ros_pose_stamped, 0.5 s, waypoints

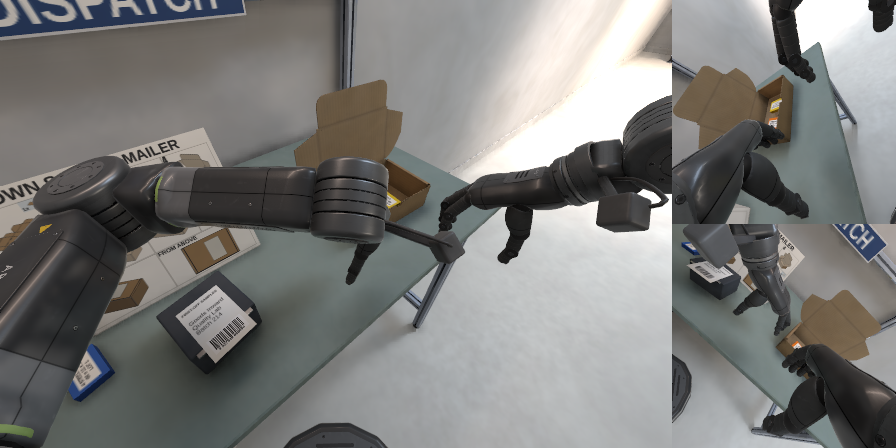R 369 -221 182, 0 0 -100, 66 75 0, 76, tips 15 1 125, 21 92 126, 4 92 126, -13 93 122, -27 94 107. L 387 -52 134, 5 11 -99, -91 41 0, 96, tips 15 9 124, 21 -103 125, 4 -103 125, -12 -103 122, -28 -102 103. Base. Head -1 42. Camera 99 -1 491, 71 -1 -71, -1 -100 0
right_pose: {position: {x: 0.3689, y: -0.2208, z: 0.1819}, orientation: {x: -0.351, y: -0.936, z: -0.001, w: 0.000}}
right_gripper: {position: 0.0765}
right_thumb: {thumb_x: 0.0153, thumb_y: 0.0009, thumb_z: 0.1246}
right_index: {index_x: 0.0208, index_y: 0.0924, index_z: 0.1255}
right_middle: {middle_x: 0.0043, middle_y: 0.0924, middle_z: 0.1258}
right_ring: {ring_x: -0.0126, ring_y: 0.0929, ring_z: 0.1217}
right_little: {little_x: -0.0275, little_y: 0.0941, little_z: 0.1074}
left_pose: {position: {x: 0.3868, y: -0.0522, z: 0.1337}, orientation: {x: -0.540, y: 0.839, z: 0.033, w: 0.052}}
left_gripper: {position: 0.0960}
left_thumb: {thumb_x: 0.0152, thumb_y: 0.0093, thumb_z: 0.1239}
left_index: {index_x: 0.0210, index_y: -0.1030, index_z: 0.1251}
left_middle: {middle_x: 0.0041, middle_y: -0.1025, middle_z: 0.1253}
left_ring: {ring_x: -0.0122, ring_y: -0.1027, ring_z: 0.1221}
left_little: {little_x: -0.0276, little_y: -0.1022, little_z: 0.1034}
base: {forward: 0.0000, left: 0.0000, turn_left: 0.000}
head: {pan: -0.014, tilt: 0.735}

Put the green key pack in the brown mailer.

right_pose: {position: {x: 0.3697, y: -0.2206, z: 0.1816}, orientation: {x: -0.351, y: -0.936, z: -0.001, w: 0.002}}
right_index: {index_x: 0.0208, index_y: 0.0926, index_z: 0.1255}
right_middle: {middle_x: 0.0043, middle_y: 0.0925, middle_z: 0.1258}
right_ring: {ring_x: -0.0125, ring_y: 0.0924, ring_z: 0.1217}
left_pose: {position: {x: 0.3872, y: -0.0518, z: 0.1335}, orientation: {x: -0.540, y: 0.839, z: 0.034, w: 0.051}}
left_thumb: {thumb_x: 0.0153, thumb_y: 0.0095, thumb_z: 0.1235}
left_index: {index_x: 0.0211, index_y: -0.1037, index_z: 0.1246}
left_middle: {middle_x: 0.0041, middle_y: -0.1027, middle_z: 0.1253}
left_ring: {ring_x: -0.0121, ring_y: -0.1029, ring_z: 0.1221}
left_little: {little_x: -0.0276, little_y: -0.1024, little_z: 0.1038}
base: {forward: -0.0203, left: 0.0819, turn_left: -0.153}
head: {pan: -0.015, tilt: 0.734}
